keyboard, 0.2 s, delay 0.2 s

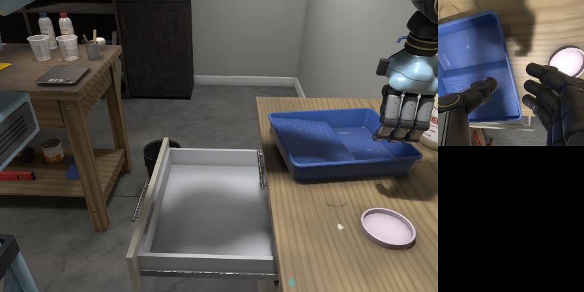R 385 371 666, 0 99 11, -15 11 -98, 44, tips 0 -35 176, 30 32 178, 0 32 178, -30 32 178. Camera 1443, 0 54 84, 100 -1 0

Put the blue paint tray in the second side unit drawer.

> d3 f10 w3 q4
